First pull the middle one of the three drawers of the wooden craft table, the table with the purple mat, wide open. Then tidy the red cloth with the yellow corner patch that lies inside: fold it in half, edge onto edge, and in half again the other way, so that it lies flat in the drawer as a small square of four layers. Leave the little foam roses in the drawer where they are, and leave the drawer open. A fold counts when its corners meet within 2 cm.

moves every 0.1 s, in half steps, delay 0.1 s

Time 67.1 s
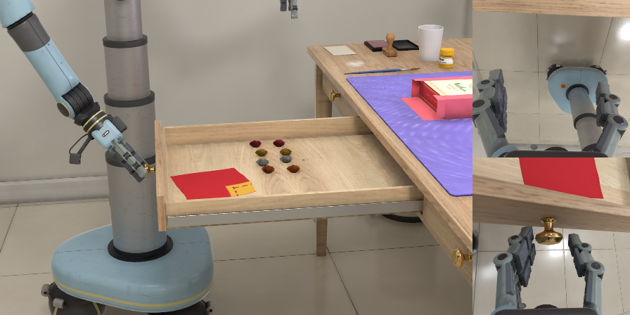C521 R444668671567570476510459409056e373555685 L539613855500600500511500401104e464581848

R502500501
hold
R498490503496502502500
R492472507488508503500
R488454513478514506500
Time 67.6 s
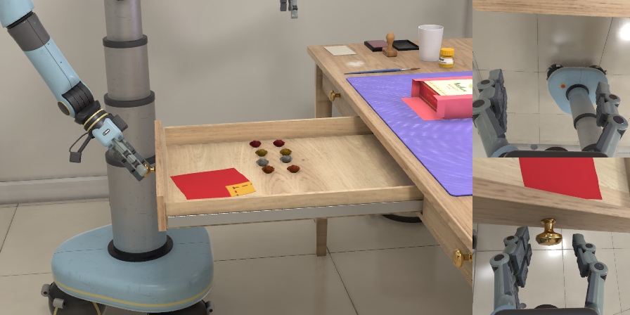C521 R443666671566570472508456411056e371553686 L539613855500600500511500401104e464581848

R484442518471518508500
R488428516470522510492
R496414509470522510500
R509410504470520510485
R524418501471518508500
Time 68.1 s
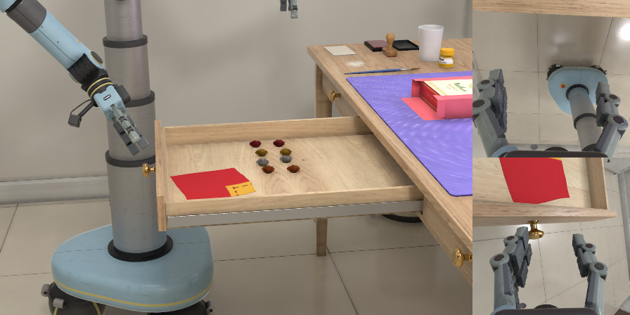C521 R442646675552564444499435424056e362547697 L539613856500600500511500401104e464581848

R537440500483514512500
R548468503504506518500
R555494506522498521500
R562510507529494524500
R566520509531494526500
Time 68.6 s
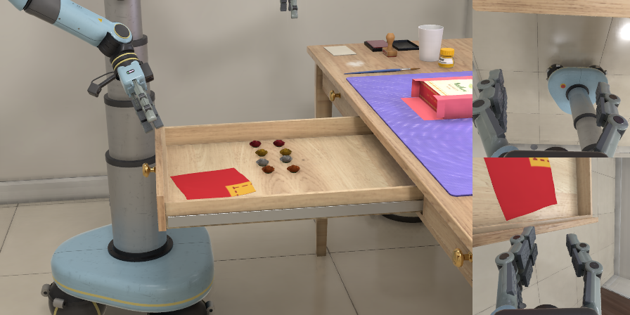C521 R453639676539575447507440420041e369551687 L539613855500600500511500401104e464581848

R563526510531494526500
R556530509529494524497
R545532506529494524500
R536536505531494526495
R530540503531494526500
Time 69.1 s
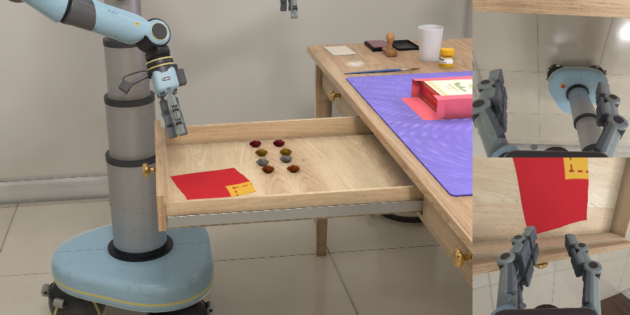C521 R466648678522593471523466409034e390556667 L539613855500600500511500401104e464581848

R528544503531496526497
R523546502531496526500
R520542503529496522500
R519532502524496518500
R512520501516498512500
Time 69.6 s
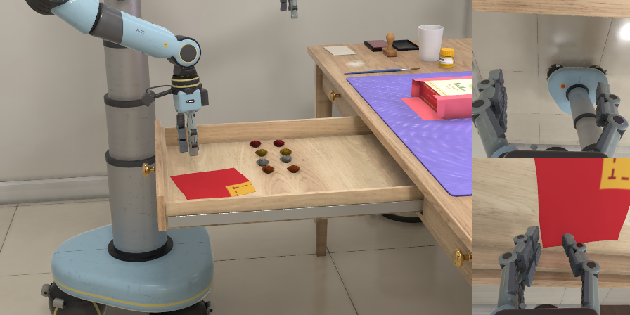C521 R472659679502600496531495405031e404561663 L539613855500600500511500401104e464581848

R504508501508498506500
hold
R500500500
hold
R505506504500502500500
R516516509
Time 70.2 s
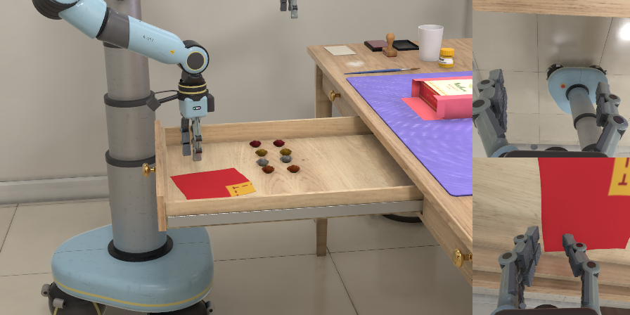C521 R473660679500600499532499405031e406563664 L539613855500600500511500401104e464581848

R528528513
R534534515501502498500
R529536514
R517532510
R506526505500500500500
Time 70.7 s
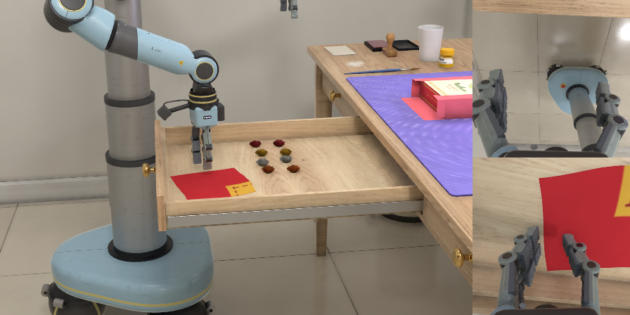C521 R480668682500600500530500405031e410574674 L539613855500600500511500401104e464581848

R502524501
R502518501
R499512502
hold
hold
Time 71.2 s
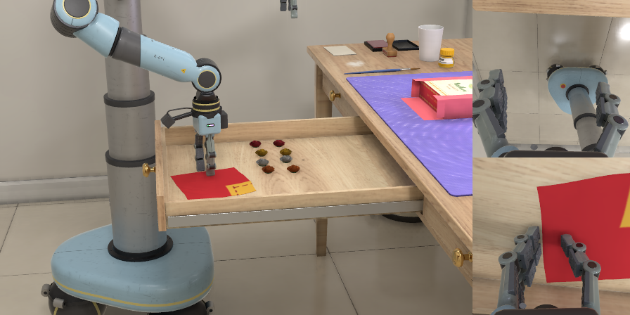C521 R481671683500600500531500405030e411576676 L539613856500600500511499401104e464581848

R500510497500500500492
R500508493500500500486
R502508491
R501508488499502502490
R501508488
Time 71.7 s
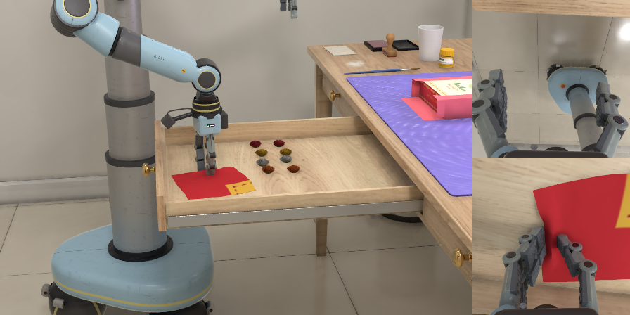C521 R481671682501600500531500405016e411575675 L539614856500600500511500401104e464581848

R500508490499500502493
R501508488
R501508488
R501508488
R500506487
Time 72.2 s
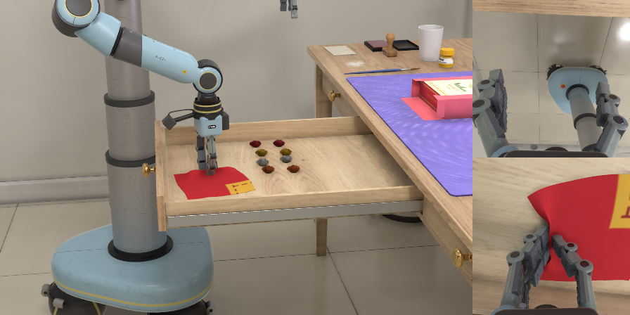C521 R482671681500600501531500405005e412575675 L539613856500600500511499401104e464581848

hold
R499504492499502502495
R499500494
R499496494
R499482494
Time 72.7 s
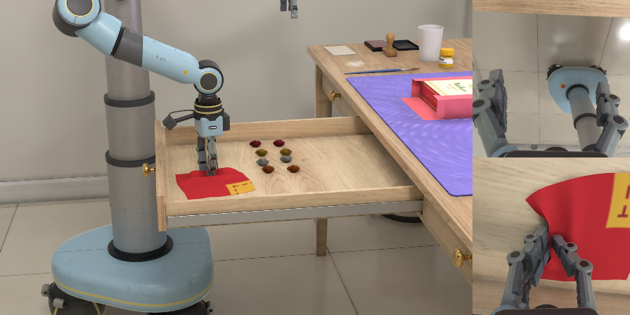C521 R482671679500600500530500405003e413574674 L539614855500600500511500401104e464582848

R500468493
R504458485
R508458476
R511466466
R514474458
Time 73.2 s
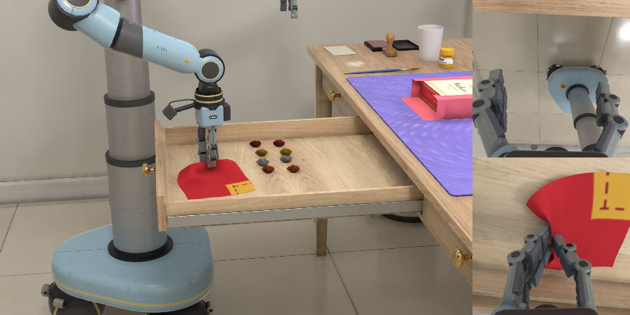C521 R483662675500600500530500405003e414567664 L539613856500600500511500401104e464581848

R513482460
R511488466
R507492480
R502496494
R500500500498500499500
